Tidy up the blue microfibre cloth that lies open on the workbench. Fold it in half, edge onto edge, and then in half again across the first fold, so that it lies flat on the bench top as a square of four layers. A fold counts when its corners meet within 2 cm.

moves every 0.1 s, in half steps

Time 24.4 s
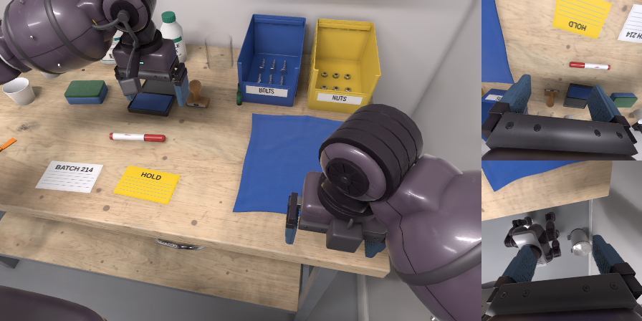C552 R528601297500600500599500483094e582586237 L455602369500600499401500517094e374581359

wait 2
L500498500
hold
R500498500e500510506 Le502506506
Re503516510
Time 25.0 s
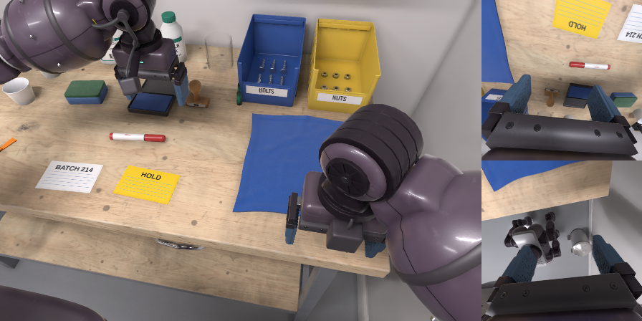C552 R528601297500600500599500483094e582586237 L455601369500600499402500517094e374581359

hold
Re503516510 Le503506510
Re503518512 L500494496e503508512
Re503522516 L500500498e505516514
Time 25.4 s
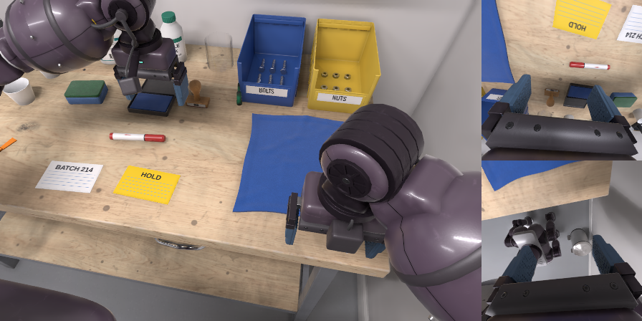C552 R528601296500600500599500483094e583590239 L455601368500600499402501517094e374584361

Re503520516 Le505514514
Re503520516 Le505514516
Re503518516 Le505514516
Re503512512 Le507518516
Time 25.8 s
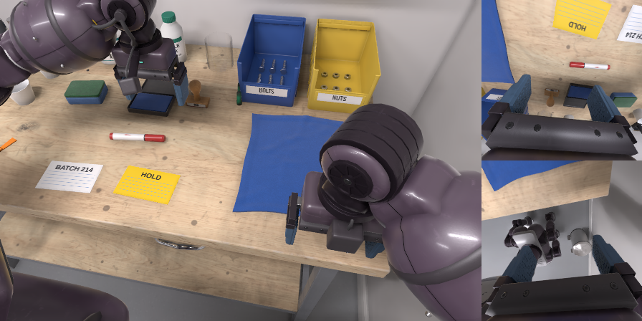C552 R528601297500600500599500483094e583594243 L455601369500600499401501517094e375587365

Re502506508 Le507518518
Re502502504 Le509518518
Re502502502 Le509516518
Re500502502 Le507514518
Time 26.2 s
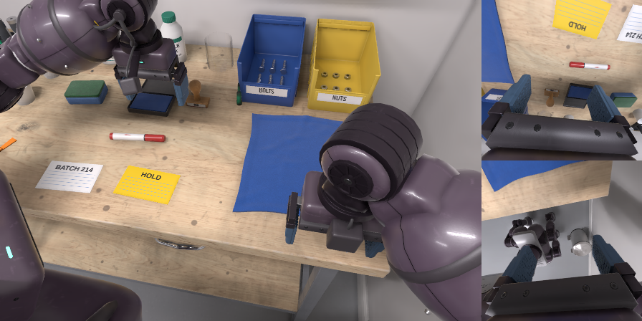C552 R528601297500600500599500483094e584595244 L455601369500600499401500517094e377590368

Re500502502 Le503508518
Re500502502 Le501504516
Re500502502 Le501502516
Re500502500 Le501502514
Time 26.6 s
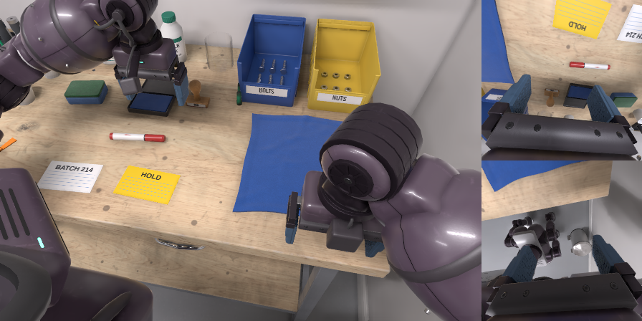C552 R528601297500600500599500483094e584595244 L455601369500600499402500517094e377592372

Re498502500 Le501504514
Re498500500 Le501502512
Re498502500 L498500498e501502512
Re498500498 Le501502512
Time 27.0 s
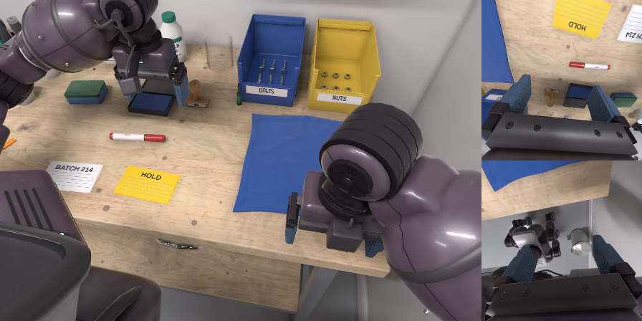C552 R528601297500600500599500483094e583596244 L455601369500600499402500517094e378592374

Re498502498 Le503504510
Re498502500 Le502502508
R500500500e498500498 Le500500508
R500502500
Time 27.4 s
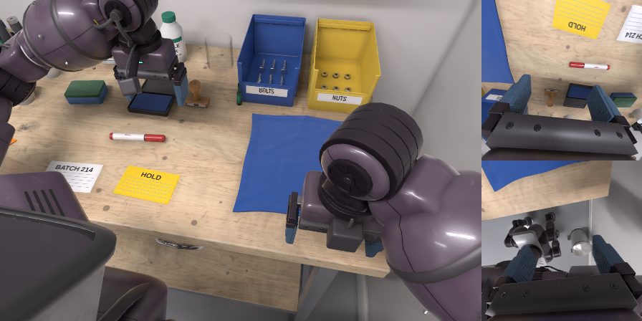C552 R528601297500600500599500483094e583596244 L455601369500600499402500517094e378592376

Re498502498 L500502502e500504506
Le500504506
Re498502498
L500502502
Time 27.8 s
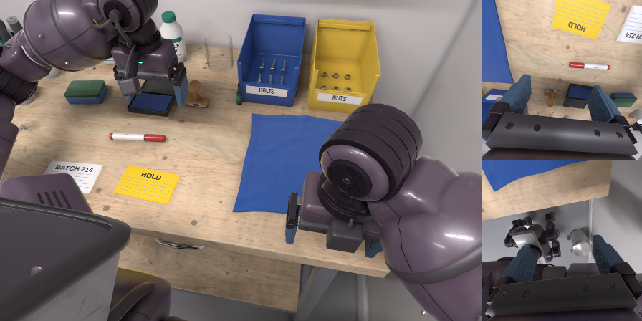C552 R528601297500600500599500483094e582597244 L455601369500600499402500517094e378593377

Re498496496 Le498500502
hold
L502506502
hold
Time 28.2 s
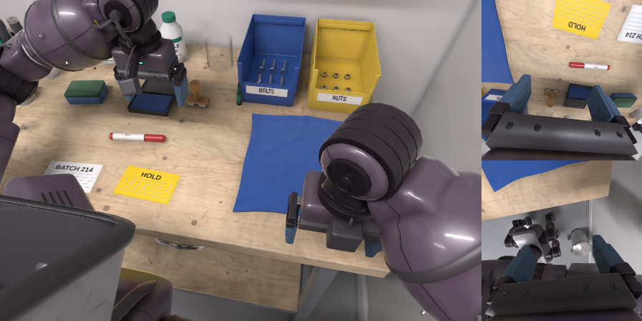C552 R528601297500600500599500483094e582596243 L455602369500600499402500517094e378593378

hold
hold
R500502502 L500502502
hold
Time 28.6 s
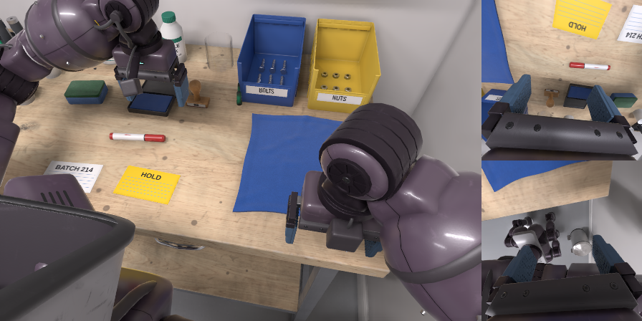C552 R528601297500600500599500483094e582596243 L455602369500600499402500517094e378593378

hold
R510500507500488500495 L511500489500486500495e502480496
R523502517500472500486e498500492 L527500479502472500486e507458490
R537504526500456500500e497496488 L544500464502454500500e519436483
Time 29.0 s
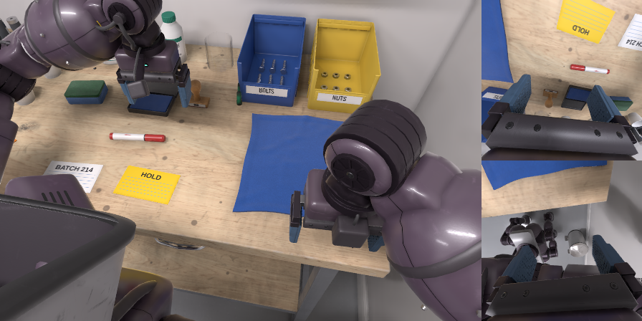C552 R530601298500600500600500492094e582597243 L458602367500600500400500508094e379589377

R546504532500444500477e497496490 L556502455500442498477e535444480
R550506538500438500500e500502498 L562506451500436498500
R552512539500436500478e502508502 L564512451500436500478
R552518539500434500500e502510504 L562516451500436500500
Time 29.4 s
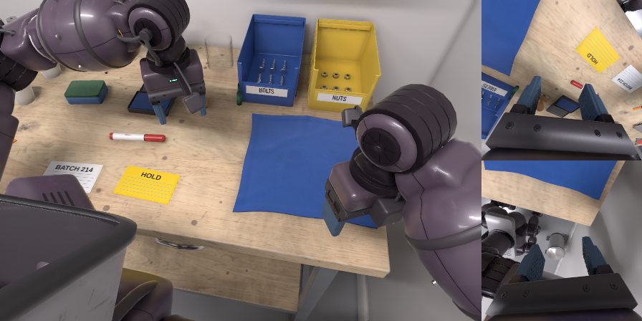C552 R538602305500600500596500528064e582597242 L468602359500600500404500471064e389580373

R550520538502434500491e502508500 L561518449500436498491
R550524538502436498500e500500496 L561524449500436498500
R552530539500436498492e498492494 L564530451500436498492
R552538539500436500500e498494498 L562538451500436498500
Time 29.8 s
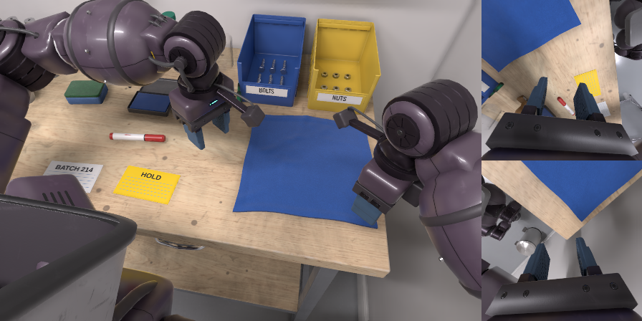C552 R550607314500600499569500572045e582597242 L483608347500600500432500427045e401577369

R550544538500436500500 L562542451500436498500
R550552538502436500500 L564548451500436498500e567516479
R550556538502438500500 L562552451500438500500e567534483
R542550532502448500500 L548548462500450500500
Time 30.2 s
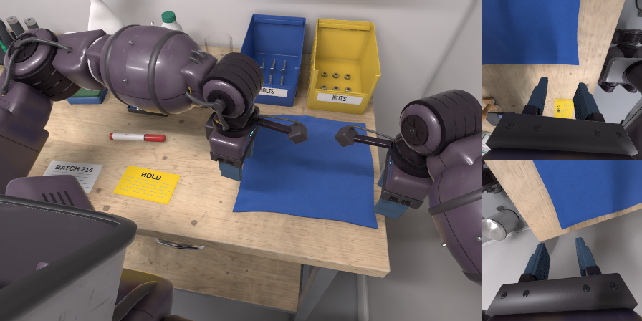C552 R561617322499600499530501595045e582598242 L496617337500600500471500404045e415580364

R527536521502464498500 L533534472500464498500
R512516509502482498500 L515516485500482498500
R504506504
R500502502500498500500
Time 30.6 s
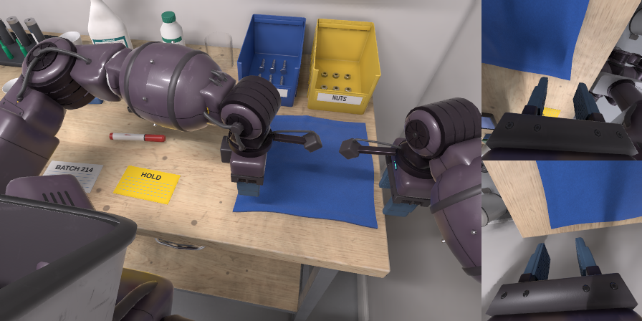C552 R564622325500600500514500599045e582598243 L501622333500600500487500401045e420582363

hold
L500500500
R496506500 L500506498
R480530499502500500500 L496532492502498500500e500522508
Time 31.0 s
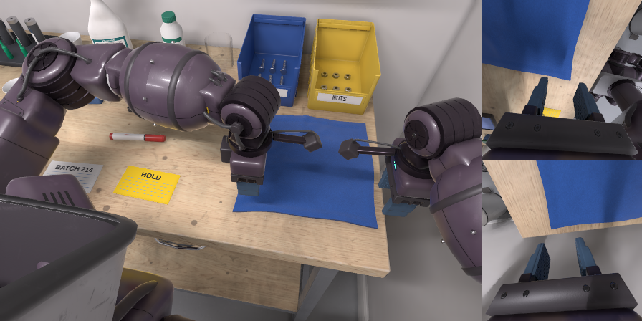C552 R564622324500600500513500599045e582598243 L500622333500600500487500401045e419582363

R464554496504498500500 L489560487504498500500e505550516
R462568494504498500500 L487574485504498500500e503556518
R470568498504498500500 L491572488504498500500
R482554497 L496556492
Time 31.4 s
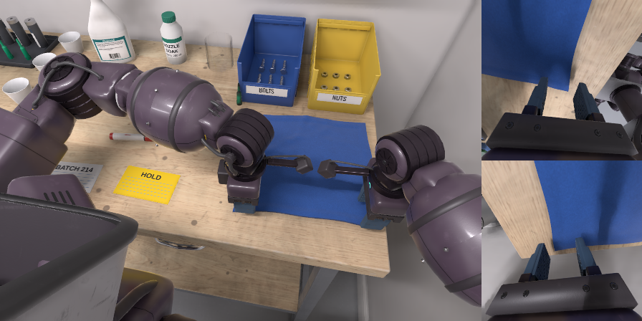C552 R557635324501600503512497599045e582599240 L498636331500600502488502401045e420592366

R492538498 L498540496
R498530500 L500530500
R500524500 L500526502
R500520498
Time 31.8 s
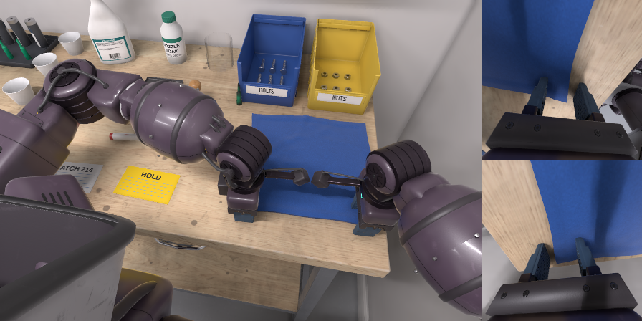C552 R556640324501600504512495599045e582599239 L498641330501600504489504401045e420594366

Re498492502 L502516502
hold
hold
R502514506498500500482 L502512506500500500482
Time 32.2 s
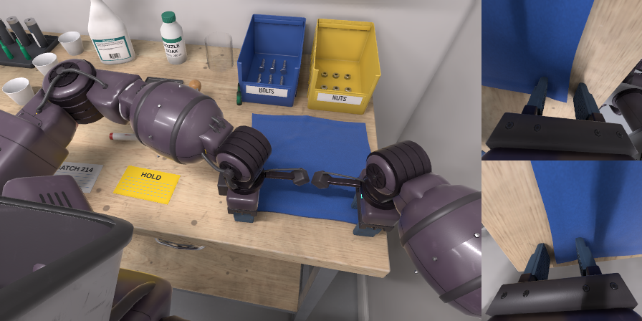C552 R556640324501600504512495599045e582598239 L498641330501600504489504401045e420594366

R503510510498500500466 L503510512500500500466
R503510516 L503508516
R503510518498500502460 L503508518498500502463
R503510516496500502460 L503510514
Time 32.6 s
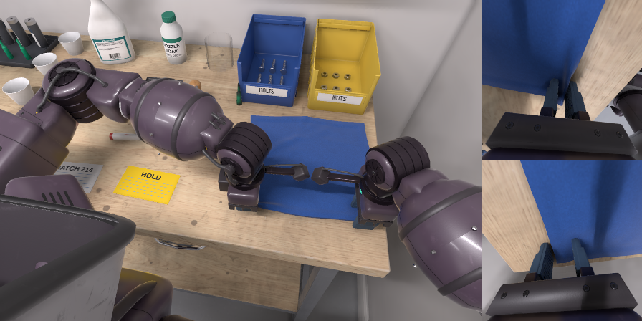C552 R556640326501600505512495599026e582598241 L498641333501600504489504401008e420594367

R503510510496500500500 L503510510
R504510508 L500510508
L500508508
R502508502
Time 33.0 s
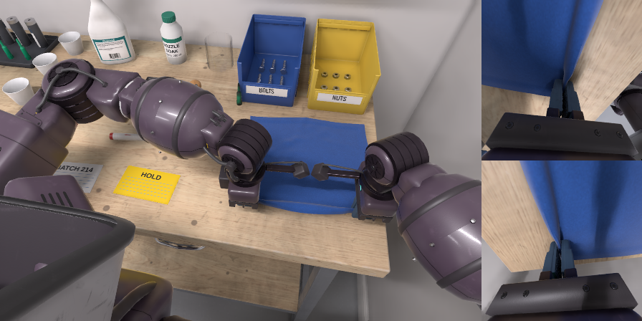C552 R556640328501600504512496599004e583598243 L499641334501600504488504401004e419595367

R502504502 L502504506
R502488508 L503486510
R505466518498500500500 L503464518498500500500
R506436542498500500500 L504436540496500500500
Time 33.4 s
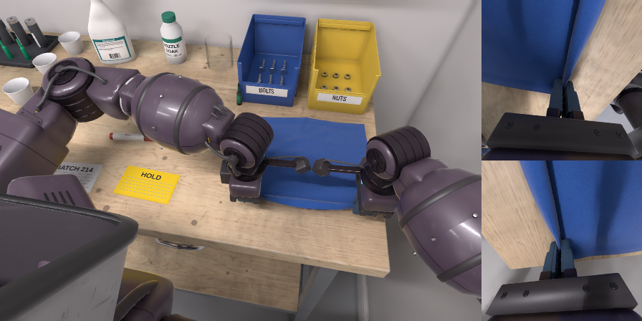C552 R557637329501600503512497599004e583598245 L499638336500600503488503401004e419593367

R509418564496500500500 L505416562496500500500
R512420587494500500500 L510416588496500500500
R515432601 L513430601496500500500
R514456611 L514454611
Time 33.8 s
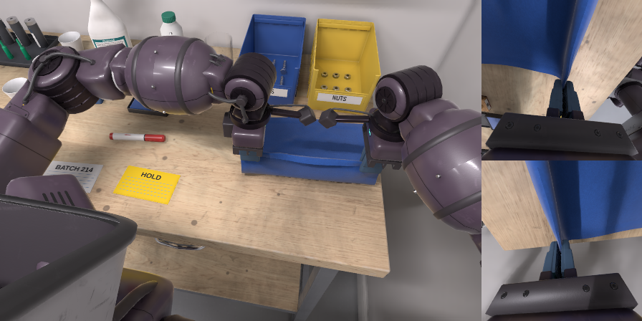C552 R559621345500600500512500599004e583596265 L501622352500600500488500401004e417588366

R514482613 L514482613
R515514607 L513514607
R515534593 L513534593
R509530556 L507528556
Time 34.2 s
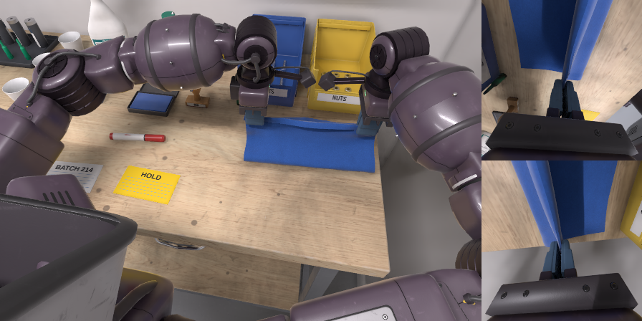C552 R561621367500600500512501599004e578594284 L503622374500600499488499401004e418590366

hold
R502500500
L500502498
hold
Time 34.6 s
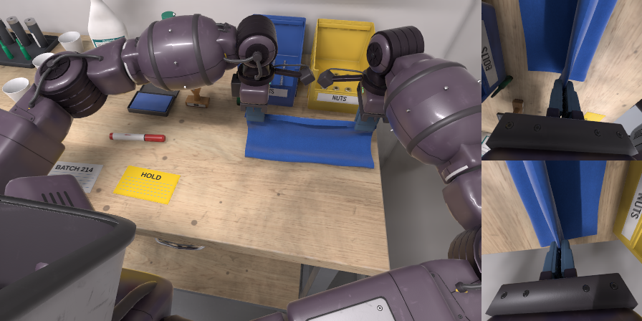C552 R562622370500600500512500599004e577594286 L503623376501600500488500401004e418591366

hold
R502502498 L500502498
L502502500
L502506502
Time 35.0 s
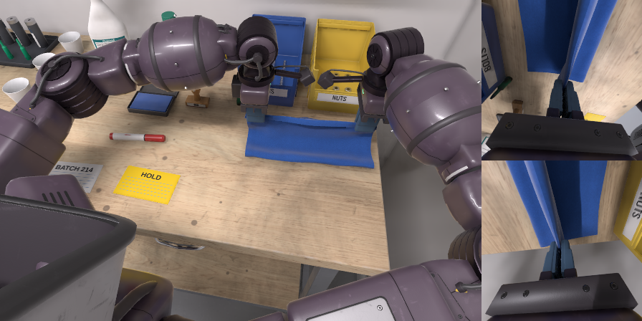C552 R562623370500600500512500599004e577594286 L504624376500600500488500401004e419591366

hold
hold
hold
hold
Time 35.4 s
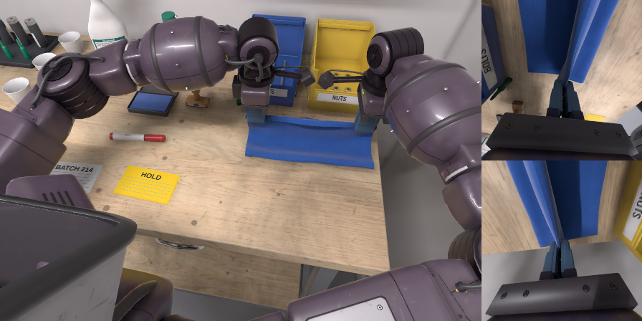C552 R562623370500600500512500599004e577594286 L504624376500600500488500401004e419591366

R501518518 L501516514
R500536534e490510531 L501534526
R500552544e490516535 L502550534
R500556540 L502554534
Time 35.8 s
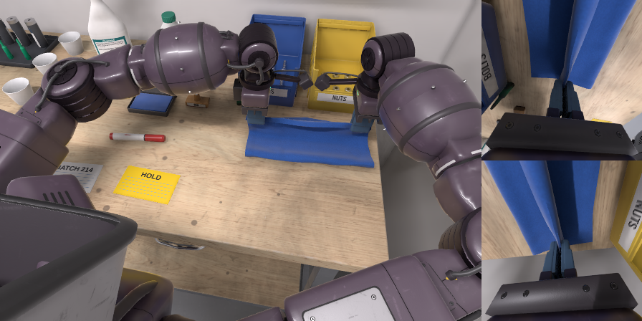C552 R562628374500600500512500599004e576596291 L504629380500600500488500401004e419595367

R500544530 L501544524
R499534520500500500540 L501536516500500500540
R501524510500500500540 L503524510500500500540
R500514504500500500540 L500512502500500500540
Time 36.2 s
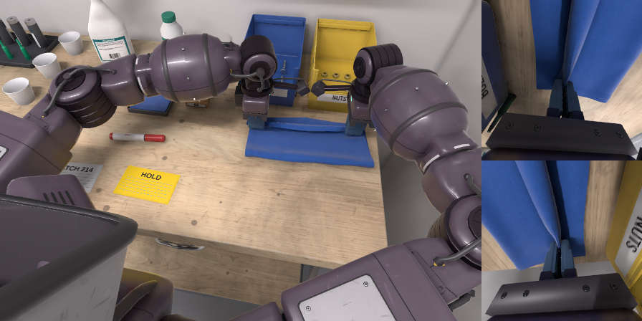C552 R562637380500600500512500599008e575597295 L504638385500600499489499401004e420599368

R500502500500500500539 L500502498500500500540
L500500500500500500537
R500502500
L500500500
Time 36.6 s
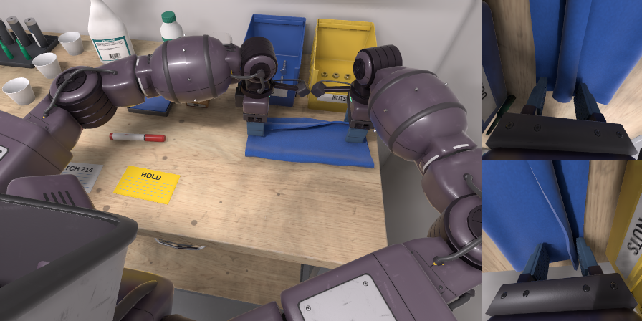C552 R562637380500600500512500599047e575597295 L504638385500600500489500401048e420599368

hold
hold
hold
hold
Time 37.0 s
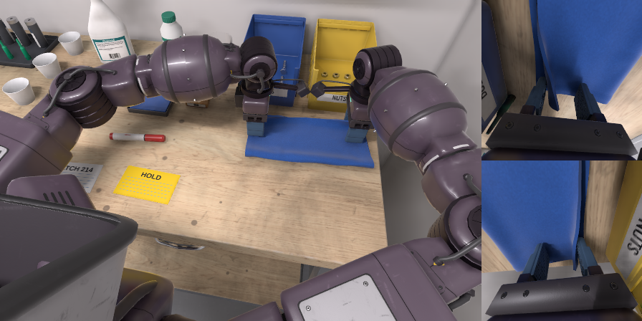C552 R562637380500600500512500599047e575597295 L504638384500600500489500401048e420599368

hold
hold
R498498500 L498498498
hold
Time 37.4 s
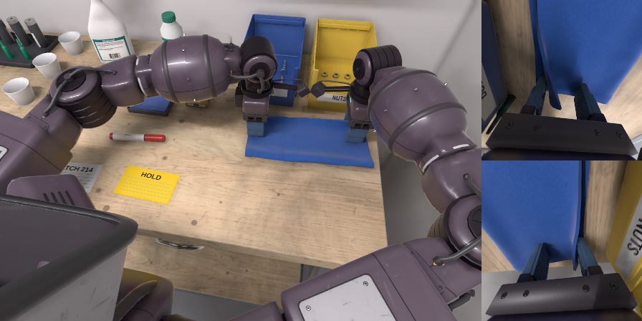C552 R562637380500600500512500599047e575597295 L504638384500600500489500401048e419599368

hold
hold
L500500502
R500498502 L500498502
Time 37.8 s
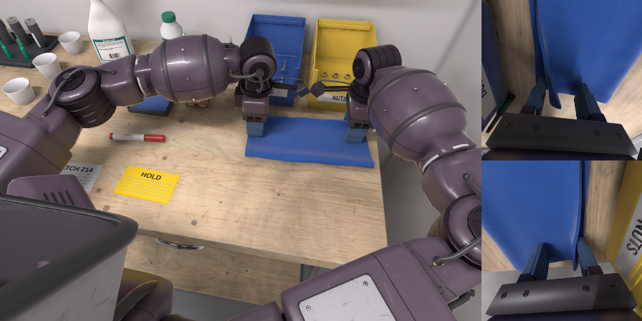C552 R561637380500600500512500599047e575597295 L504638384500600500489500401048e419599368

R500494504 L500494504
R500480508 L502480506
R503458514 L503458514
R503446514500508500500 L494436508500500500508
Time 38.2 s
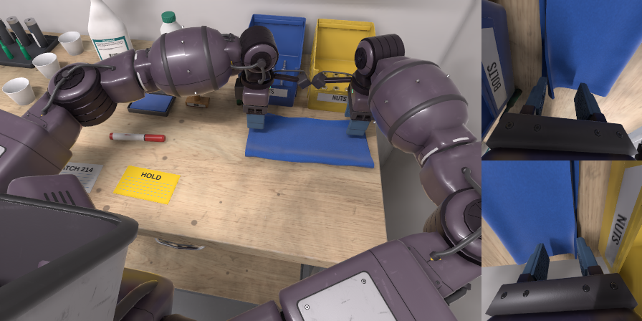C552 R562631382500600500513500599047e574596297 L504632386500600499489499401048e420597367

R502454506500526500500 L476424495
R500468496500542500500 L455424476500500500519
R501474488500552500500 L432428461e427454522
R503474482500556500500e505500488 L417438452500500500511
